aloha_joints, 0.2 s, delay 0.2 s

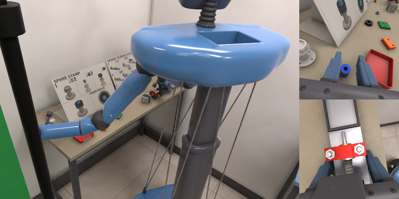R joints -11 39 46 -25 -77 74, 691 -196 869, 22 -38 -90, -87 -50 0, 70. L joints 78 30 54 57 -112 70, 337 600 921, 68 -58 -46, -65 -76 0, 34. Torso joints 726. Base. Camera -772 561 1782, 78 -33 -53, -35 -93 8
[1.368, 0.519, 0.945, 1.000, -1.958, 1.226, 0.36, -0.184, 0.684, 0.807, -0.434, -1.352, 1.299, 0.74, 0.726, 0.000, 0.000, 0.000]

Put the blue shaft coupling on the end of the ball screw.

[1.370, 0.523, 0.937, 1.000, -1.958, 1.222, 0.36, -0.200, 0.667, 0.840, -0.433, -1.368, 1.311, 0.64, 0.726, 0.000, 0.000, 0.000]
